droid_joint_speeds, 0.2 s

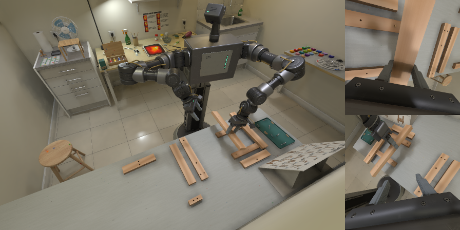R joints 109 60 -101 138 -55 4 -65, 424 -216 289, 21 49 -84, 84 -53 -10, 70. L joints 101 8 -122 101 -39 -1 5, 509 -3 140, 10 -33 -94, 3 -94 33, 47. Torso joints 787. Base. Camera 1031 -510 975, -67 15 -73, 23 97 -2

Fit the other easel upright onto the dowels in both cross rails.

[0.32, -0.16, -0.17, 0.20, -0.44, -0.31, 0.05, 0.36, -0.11, -0.70, -0.28, -0.82, -0.47, 0.59, 0.32, 0.66, -0.004, 0.000, 0.000, 0.00]
